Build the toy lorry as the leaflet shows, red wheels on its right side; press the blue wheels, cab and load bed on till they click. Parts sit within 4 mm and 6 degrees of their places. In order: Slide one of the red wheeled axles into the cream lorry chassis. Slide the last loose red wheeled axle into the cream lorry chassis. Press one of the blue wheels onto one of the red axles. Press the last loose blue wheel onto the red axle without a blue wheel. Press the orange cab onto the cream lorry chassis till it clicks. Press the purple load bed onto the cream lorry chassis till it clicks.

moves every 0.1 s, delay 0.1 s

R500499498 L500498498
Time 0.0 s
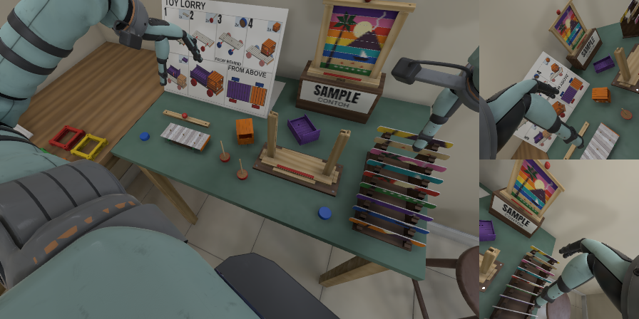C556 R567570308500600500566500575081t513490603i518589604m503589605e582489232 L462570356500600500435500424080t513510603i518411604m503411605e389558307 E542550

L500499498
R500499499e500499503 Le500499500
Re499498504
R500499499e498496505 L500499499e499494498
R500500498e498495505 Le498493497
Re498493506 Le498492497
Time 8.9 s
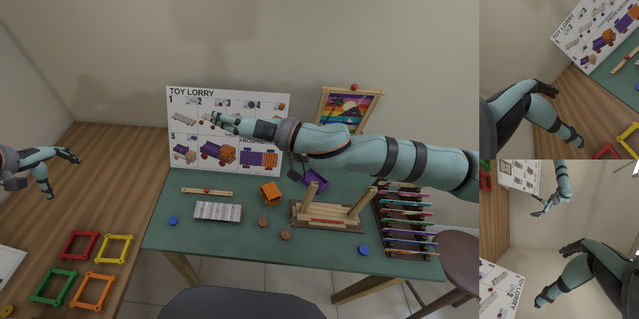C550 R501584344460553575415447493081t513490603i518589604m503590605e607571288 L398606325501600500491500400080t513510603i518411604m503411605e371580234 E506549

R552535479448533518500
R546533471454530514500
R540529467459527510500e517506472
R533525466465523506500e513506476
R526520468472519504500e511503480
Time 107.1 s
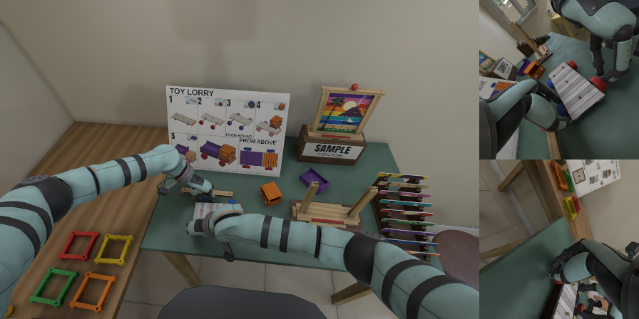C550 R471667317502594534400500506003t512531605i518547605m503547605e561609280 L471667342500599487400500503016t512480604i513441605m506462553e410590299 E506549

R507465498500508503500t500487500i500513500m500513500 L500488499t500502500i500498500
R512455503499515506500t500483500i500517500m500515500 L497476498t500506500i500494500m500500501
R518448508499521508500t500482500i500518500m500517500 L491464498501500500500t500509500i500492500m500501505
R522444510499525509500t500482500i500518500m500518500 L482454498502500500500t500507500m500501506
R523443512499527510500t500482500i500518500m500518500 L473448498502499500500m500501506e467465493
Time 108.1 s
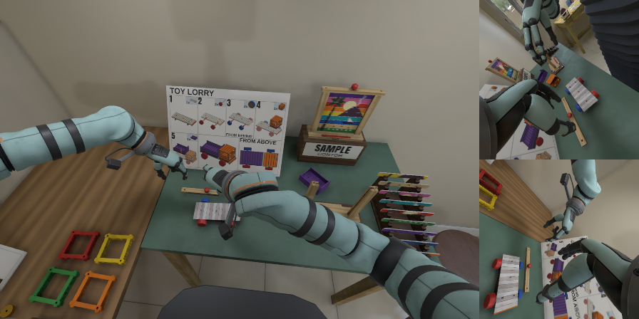C550 R488619325500596529429479567077t512494605i518585606m503584605e571609279 L454630342500600495400500502030t512490604i512432605m505464561e386564292 E506549

R528474515499527510500e497500500 L469449497503500500500
R531487516499527509500e501503497 L477461497
R533495517499527509500e505502497 L486475498500500500500
R533499519499527509500e501506494 L494487499500500500500
R533499519499527509500e497507492
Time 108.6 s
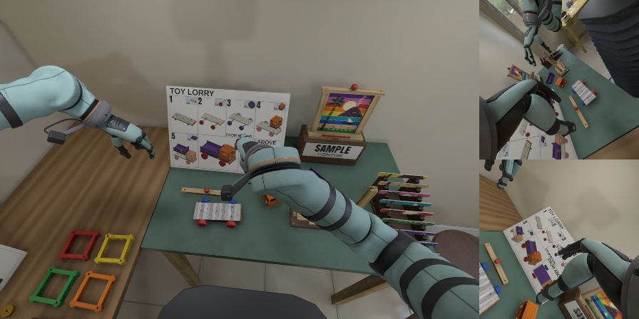C550 R505604334495596527480473594078t512494605i518585606m503584605e572607281 L437605341500600500400500501030t512490604i512432605m505464562e378549283 E506549

R534499518499527509500e500503497
R532501517498527509500e500501499
R528509514498527510500e500501498
R523520511499527510500e498505494
R515537507499527509500e492512487
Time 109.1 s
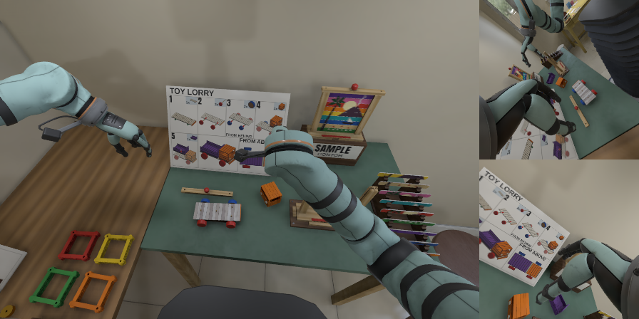C550 R520605343492596527528477593078t512494605i518585606m503584605e572609278 L436604341500600500400500502030t512490604i512432605m505464562e377549282 E506549

R508551503499527509500e487515482
R504558500499527509500e485514481 L500498499
R503560499499526509500e483512484
R502559500499525509500e481509487
R502554500499523509500e481506491
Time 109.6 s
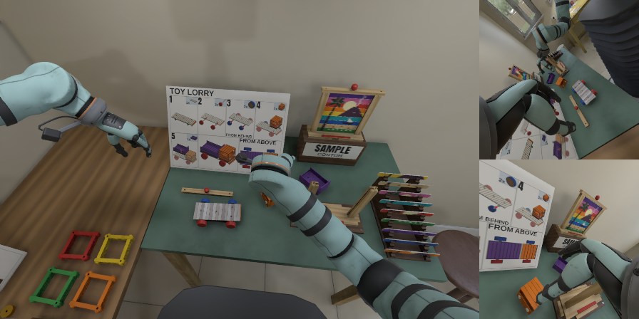C550 R526630347489595529574488566078t512494605i518585606m503584605e565616269 L436604341500600500400500502030t512490604i512432605m505464562e377549282 E506549

R502540499499518507500e485503496
R501525498499511504500e491501499
R501511498500505502500e496499500
Re498499500
hold
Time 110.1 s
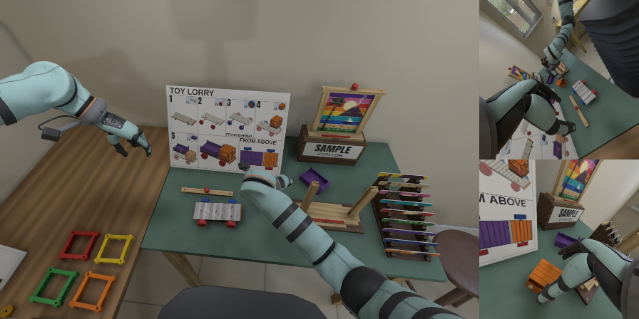C550 R527653347488594532593499538078t512494605i518585606m503584605e559618267 L436604341500600500400500502030t512490604i512432605m505464562e377549282 E506549

hold
hold
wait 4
L502498499
hold
hold
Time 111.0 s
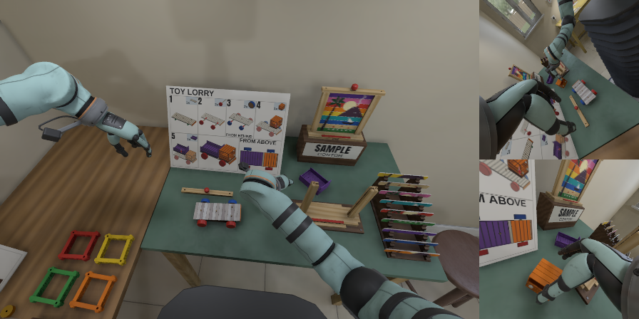C550 R527653347487594532593500538078t512494605i518585606m503584605e559618267 L436604341500600500400500502030t512490604i512432605m505464562e377549282 E506549

hold
R501504500
R501510500
R501516500
R501520501
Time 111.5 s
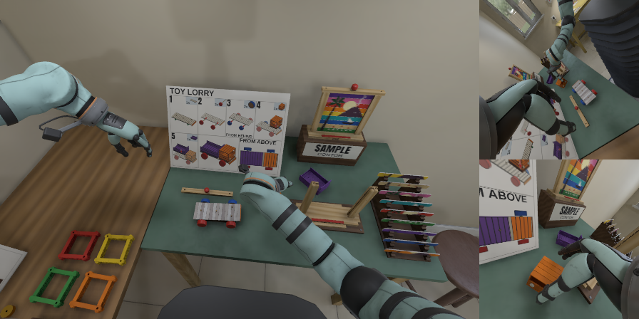C550 R527656347487594532593500538078t512494605i518585606m503584605e559618267 L437604341500600500400500502030t512490604i512432605m505464562e377549282 E506549

R500520501
R500517500
R500511499
R500506499
R501502499
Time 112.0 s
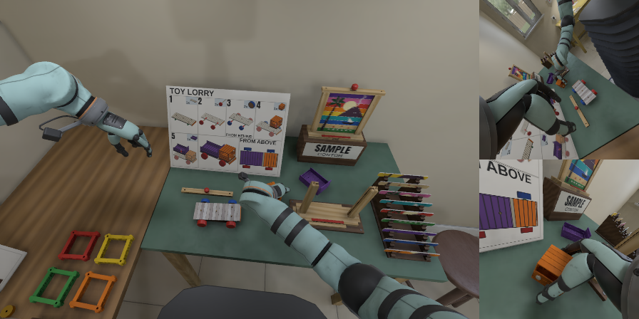C550 R526666348487594532593500538078t512494605i518585606m503584605e558617268 L437604341500600500400500502030t512490604i512432605m505464562e377549282 E506549

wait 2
Rt500502500m500497500
Rt500504500i500498500m500495500
Rt500504500m500495500
Rt500504500i500498500m500495500
Rt500504500i500497499m500495500
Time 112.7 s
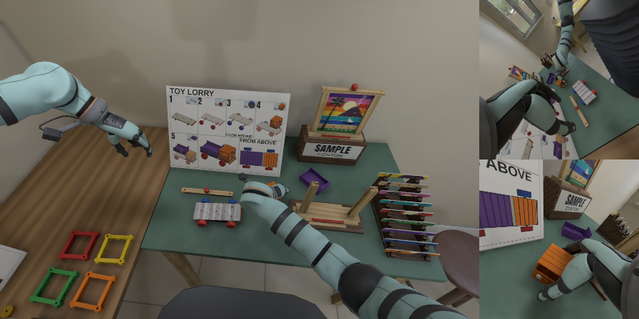C550 R527667348487594532593500538071t513498605i518583606m503580605e558617268 L437604341500600500400500502030t512490604i512432605m505464562e377549282 E506549

Rt500504500m500495500
Rt500503500i500497500m500495500
Rt500503500i500495500m500495500
Rt500503500i500495500m500495500
Rt500503500i500496500m500495500
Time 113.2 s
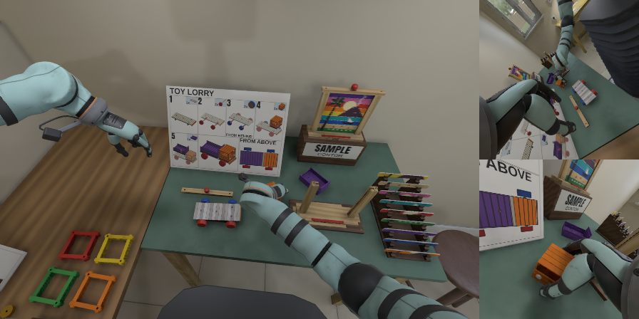C550 R527666348487594532593500538060t513503605i518578605m504572605e558617268 L437604341500600500400500502030t512490604i512432605m505464562e377549282 E506549

Rt500503500i500495500m500495500
Rt500503500i500495500m500495500
Rt500503500i500495500m500495500
Rt500503500i500495500m500499500
Rt500499500i500495500
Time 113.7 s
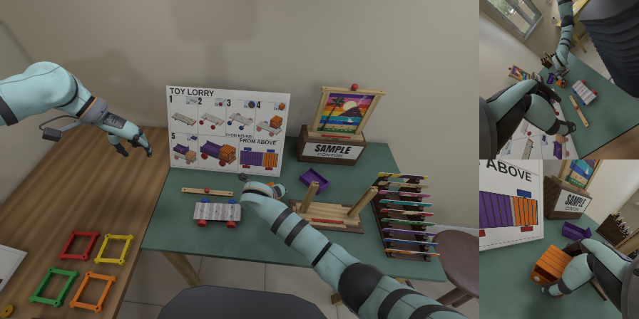C550 R527666348487594532593500538049t513506605i518570605m504566605e558617268 L437604341500600500400500502030t512490604i512432605m505464562e377549282 E506549

Ri500495500m500501500
Ri500495500
Rt500503500i500499500m500499500
Rt501510499i500496499m500496499
R501498499t501517499i500492499m500494499
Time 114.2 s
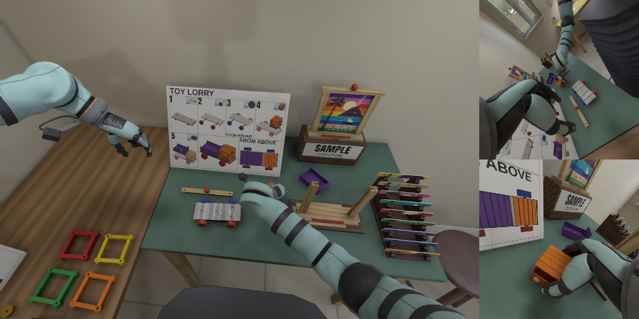C550 R527666348487594532593500538048t513505605i518565605m504566605e558617268 L437604341500600500400500502030t512490604i512432605m505464562e377549282 E506549

R501494499t501517499i500490499e502498503
R501488499500499500500t501518498i499488498m500492498e503499502
R499480499500495500500e506501500
R498474498500490500500e512501499
R497474497500483500500i500488498m500493499e520500500
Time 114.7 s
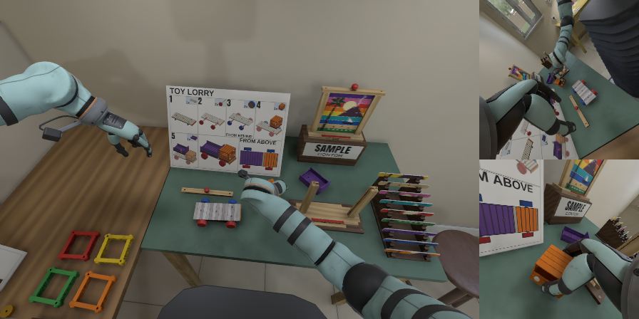C550 R526660348486594531590500543044t513508605i517565605m503565605e560617268 L437604341500600500400500502030t512490604i512432605m505464562e377549282 E506549

R494476496500477501500e527497502
R493478495500474501500e531494504
R493479495500472500500e533490507
R492481495500472500500e532487509
R492483495500472500500e530484511
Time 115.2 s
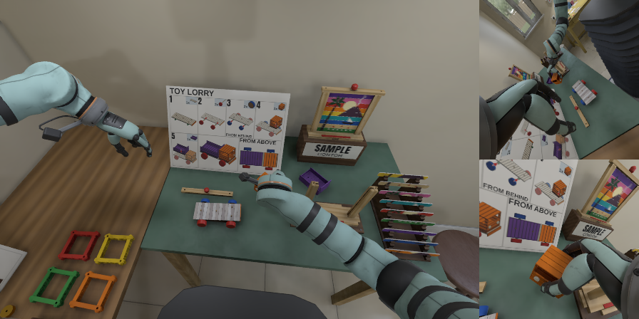C550 R522648346473594521562499579044t513507605i518564605m503564606e575615269 L437604341500600500400500502030t512490604i512432605m505464562e377549282 E506549

R491488496500472501500
R491493495499472501500
R490496495499471501500
R489498495500471501500
R490498495500472501500
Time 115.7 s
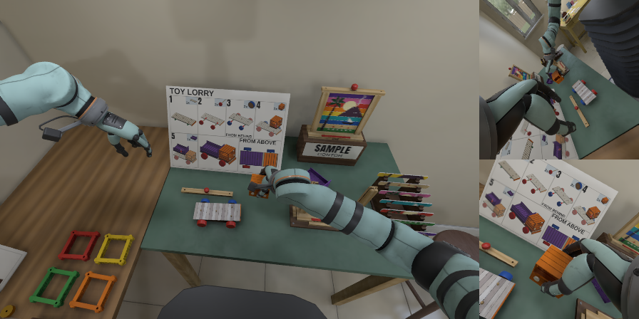C550 R515644343466594504512500599044t513507605i518564605m503564606e589606275 L436604341500600500400500502030t512490604i512432605m505464562e377549282 E506549

R490498495499472501500
R489499495499472500500e509475519
R489498495500472501500
R489498495500472501500t500518498
R489498495500472500500
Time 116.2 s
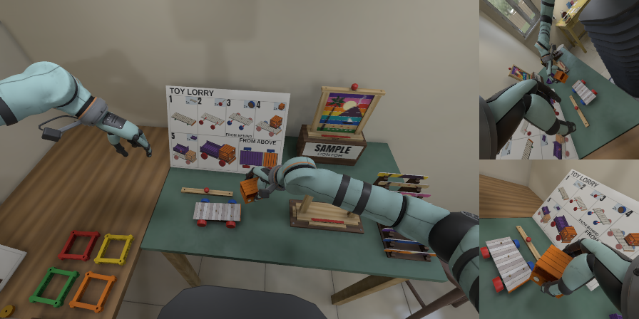C550 R509644339469594486460500591044t513508605i518564605m503564606e594594283 L436604341500600500400500502030t512490604i512432605m505464562e377549282 E506549

R489498495500472500500
R488498496499472501500
R488498496499473501500
R487500495500473500500
R486503494500472500500
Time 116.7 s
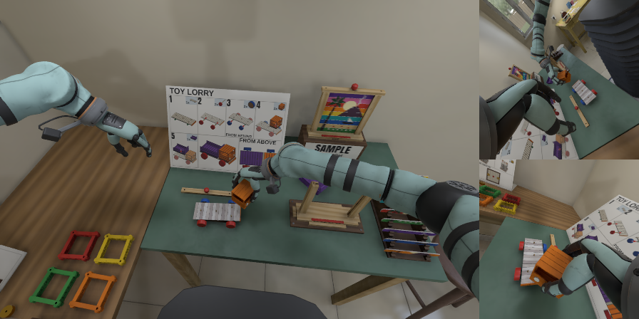C550 R502644336480594472419500558044t512508605i518564605m503565606e588585293 L436604341500600500400500502030t512490604i512432605m505464562e377549282 E506549

R486507493500472500500
R486511493500473500500
R487513493500475500500
R490514494500482500500
R494514496501489500500
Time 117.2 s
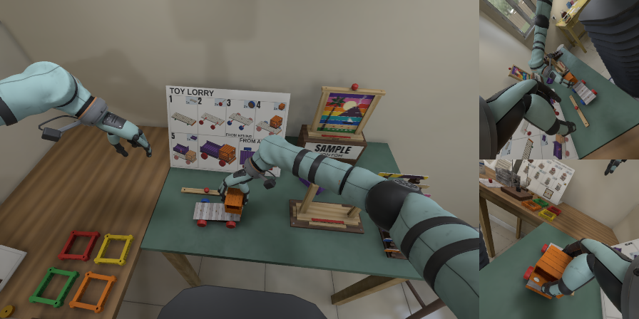C550 R495651333496594465401500512044t512508605i518564605m503565606e569589296 L436604341500600500400500502030t512490604i512432605m505464562e377549282 E506549

R498510497501495500500
R501506498
hold
hold
hold
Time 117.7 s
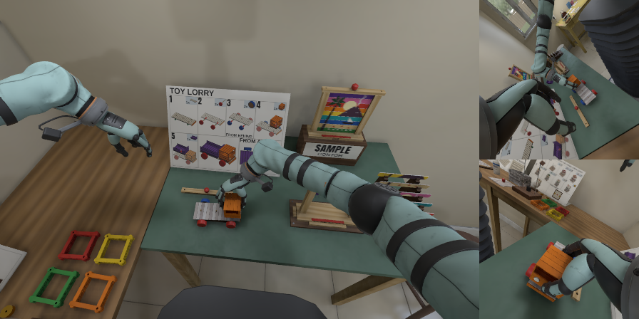C550 R494655332498594466400500505044t512508605i518564605m503565606e562591295 L437604341500600500400500502030t512490604i512432605m505464562e377549282 E506549

hold
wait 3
R501499499500499500500
R500500498
R499501498
R499502498500499500500
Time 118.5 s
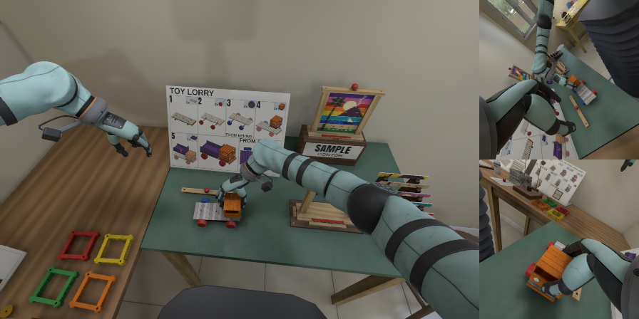C550 R494656332499594466400500504044t512508605i518564605m503565606e561591296 L437604341500600500400500502030t512490604i512432605m505464562e377549282 E506549

R499502498
R499501498500499500500
R500500498
R501500499
R501501499
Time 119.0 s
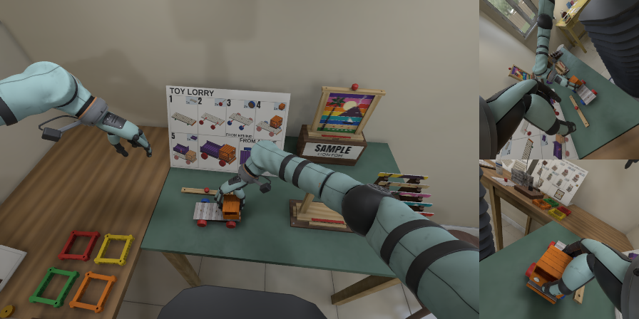C550 R493657332499594465400500503044t512508605i518564605m503565606e559591295 L437604341500600500400500502030t512490604i512432605m505464562e377549282 E506549

R501502498
R501502498
R501502499
R501502499
R501501499
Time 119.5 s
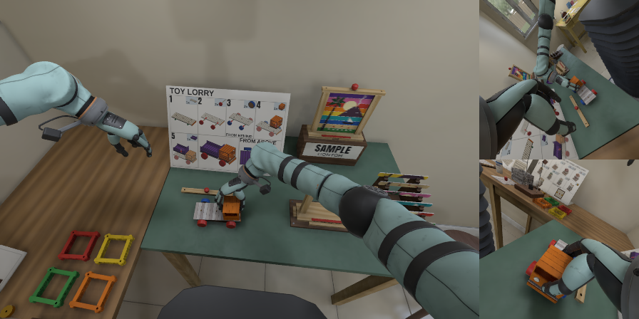C550 R493659332499594465400500503044t512508605i518564605m503565606e557592295 L437604341500600500400500502030t512490604i512432605m505464562e377549282 E506549

hold
R501500499
hold
hold
R501498499
hold
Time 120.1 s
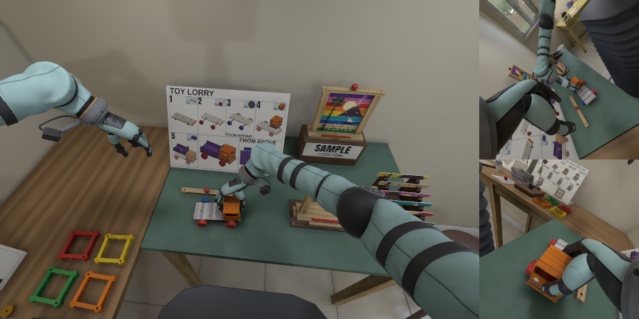C550 R493660332499594465400500503044t513507605i518564605m503564606e556592295 L437604341500600500400500502030t512490604i512432605m505464562e377549282 E506549

R501499499
hold
R501498498
hold
hold
hold
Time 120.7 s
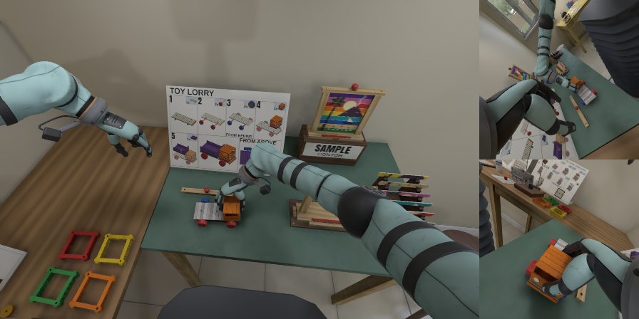C550 R493660332499594465400500503044t512507605i518564605m503564606e557592295 L437604341500600500400500502030t512490604i512432605m505464562e377549282 E506549

Rt501517498i499489498m501493498
Rt501508499i500495499m500497499
Rt500499500i501500500m499500500
Ri500501500m500501500
Rt500499500i500502500m500502500
Rt500499500i500502500m500503500
Rt500497500i500504500m500504500
Rt500492500i500511500m500511500
Rt500488500i500516500m500516500
Rt501488499i500515500m500518500
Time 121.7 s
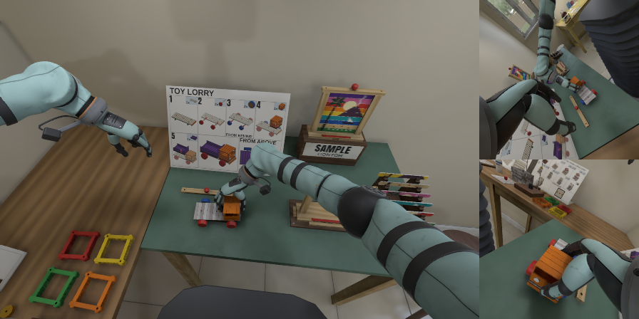C550 R493660332499594465400500503057t512502604i518571605m503571606e557592295 L437604341500600500400500502030t512490604i512432605m505464562e377549282 E506549

Ri499510499m500513499
Ri500506498
Ri500503499
hold
hold
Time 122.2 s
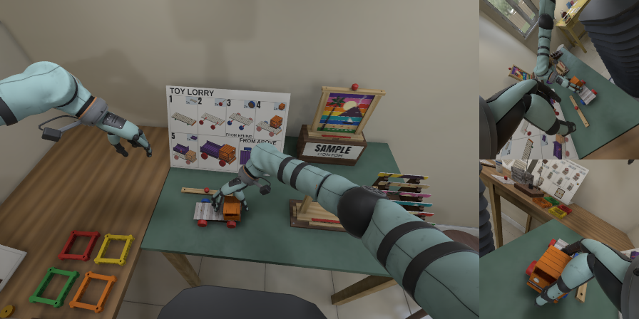C550 R493660332499594465400500503081t513490603i518586605m503590605e557592295 L437604341500600500400500502030t512490604i512432605m505464562e377549282 E506549

hold
hold
R501495499
R501491499
R501484498
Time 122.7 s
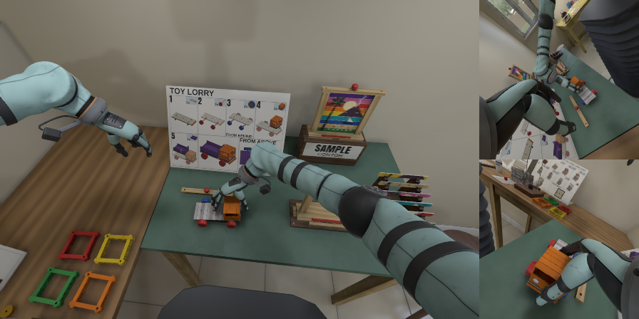C550 R493659332499594466400500502081t513490603i518589604m503590605e557592295 L437604341500600500400500502030t512490604i512432605m505464562e377549282 E506549

R501476498
R501474498
R502476498
R501483499
R501492499
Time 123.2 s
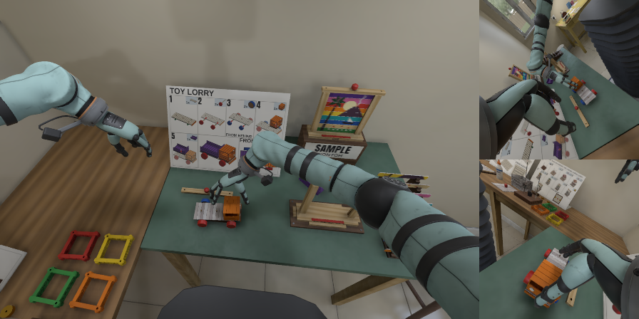C550 R493647332499594466400500503081t513490603i518589604m503590605e564588297 L437604341500600500400500502030t512490604i512432605m505464562e377549282 E506549

hold
hold
Lt501500500
Lt501503501i501496501m500500505
Lt500509501i502489501m500497519
Lt500515500i504484500m499478537
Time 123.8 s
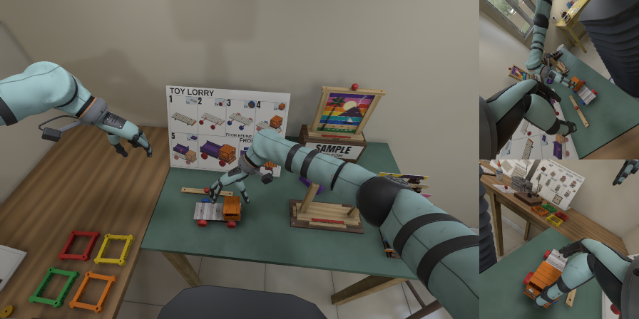C550 R493647332499594465400500503081t513490603i518589604m503590605e565588297 L437604341500600500400500502033t513492605i513429606m505464565e377549282 E506549

Lt500516498i504486499m498457537
Lt500512498i503490498m499451522
Lm500470506
Lm500484499
R501498499
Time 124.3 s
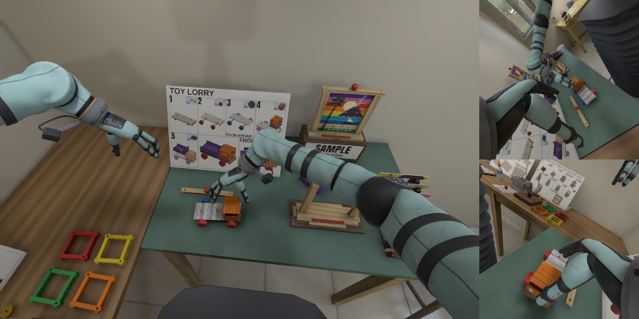C550 R493647332499594465400500503081t513490603i518589604m503590605e565588297 L437604341500600500400500502080t512510603i517411604m503415606e377549282 E506549

hold
R502498497501501500500
R504498493502502500500
R509499488503504500500
R514499482504507499500
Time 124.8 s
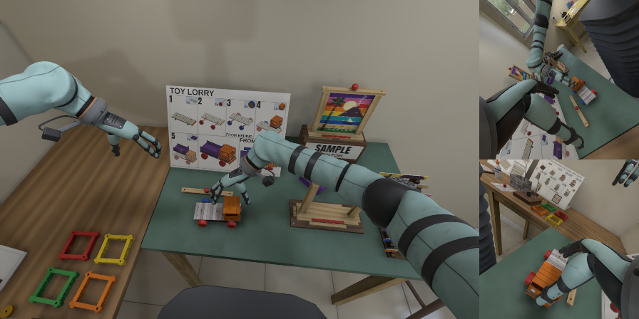C550 R494646331499594467400500504081t513490603i518589604m503590605e568588297 L437604341500600500400500502080t512511603i517411604m503411605e377549282 E506549

R517498477505511498500
R518498474507513498500e541495490
R518499474508514498500e538494488
R517499474508514497500e533498486
R517499473508514497500e529503482
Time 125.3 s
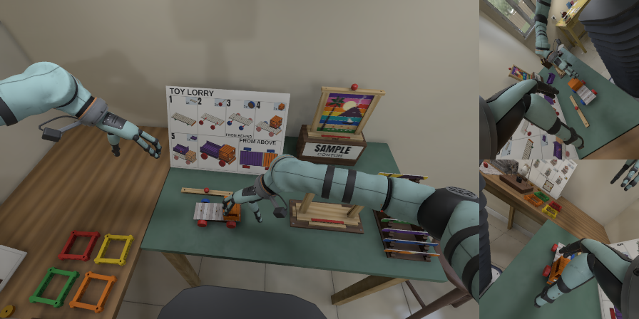C550 R503647318497598481404502528081t513490603i518589604m503590605e589587291 L436604341500600500400500502080t512511603i517411604m503411605e377549282 E506549

R517498473508515498500e526509477
R518498473508515498500e522514472
R519499472508514497500e520518469
R517499475506512498500
R513499481504508498500
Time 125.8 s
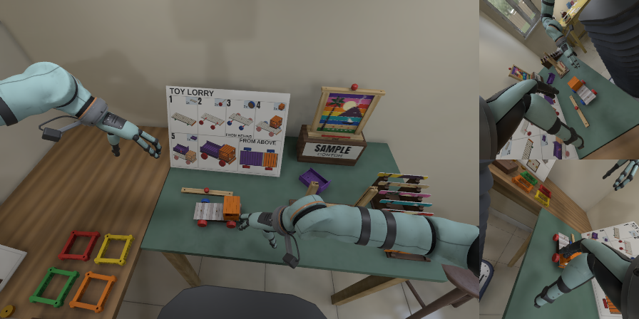C550 R513646304498600497416500554081t513490603i518589604m503590605e603593277 L436604341500600500400500502080t512511603i517411604m503411605e377549282 E506549

R508499489503504498500
hold
R500499499500500500500
R500499500
hold
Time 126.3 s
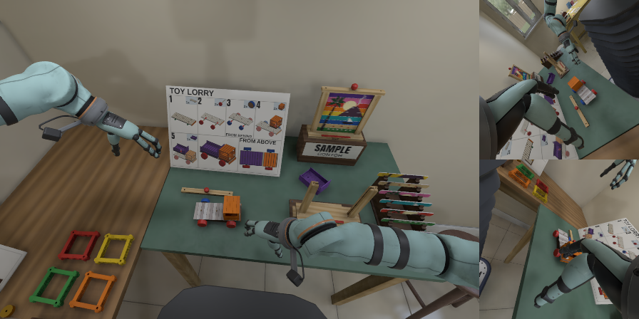C550 R515646301500600500419500558081t513490603i518589604m503590605e607597271 L436604341500600500400500502080t512511603i517411604m503411605e377549282 E506549

B502496500
B506487500
B511475500
B517464500
B521455500
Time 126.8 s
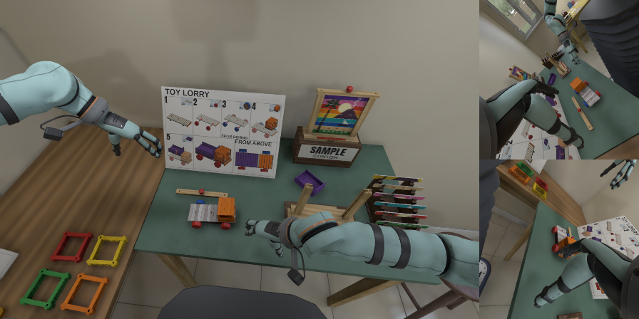C550 R517646301500600500419500558081t513490603i518589604m503590605e608596271 L438604342501600500400501502080t512511603i517411604m503411605e379549283 E506549

B524449500
B525447500
B525448500
B523451500
B520458500
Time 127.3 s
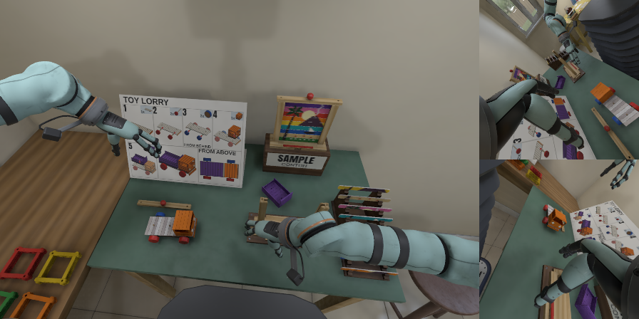C550 R515647301499600500419500558081t513490603i518589604m503590605e602596269 L436604341500600500400500501080t512511603i517411604m503411605e373549281 E506549

B515468500
B509479500
B504491500
R495498497
hold
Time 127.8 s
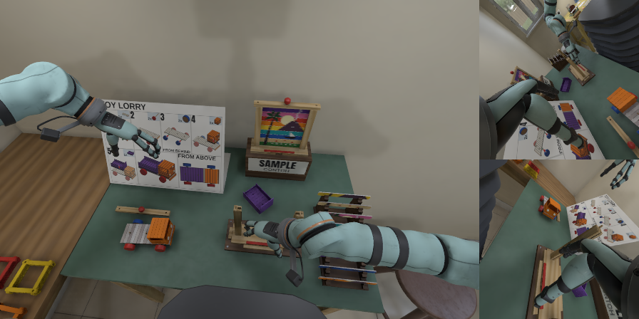C550 R514647300499600500419499558081t513490603i518589604m503590605e604597270 L435604340500600500400500501080t512511603i517411604m503411605e374549281 E506549

hold
hold
hold
hold
hold
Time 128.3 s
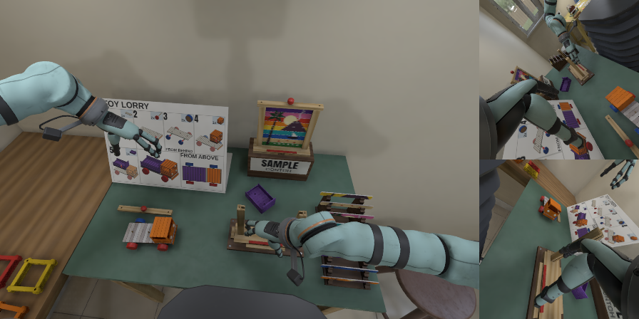C550 R515647301500600500419500558081t513490603i518589604m503590605e606596271 L436604341500600500400500502080t512511603i517411604m503411605e377549282 E506549

hold
L505503499500499500500t500495501i500502501m500504500
L515508501499497500500t500493502i500501501m500502501
L528515502497495499500t500489503i500504502m500503501
L539522503496493499500t500499500m500502500
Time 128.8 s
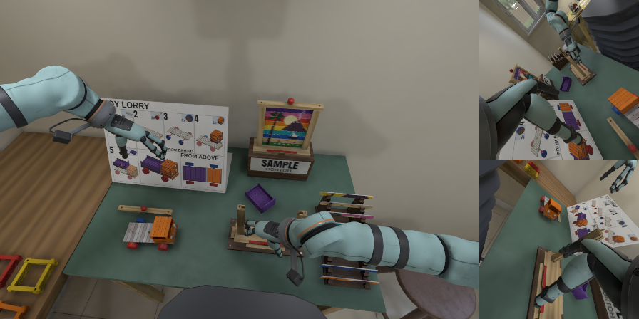C550 R515646301500600500419500558081t513490603i518589604m503590605e607597271 L441607342500600499400500498080t513506604i517413605m503413605e379551284 E506549

L546526504496491499500t500496501
L548527504495489498500t500493501i500504501m500503500
L549528503495487497500t500503499i501500500m500501500
L549529503494487497500i500499500
L549529503494486498500e530519522
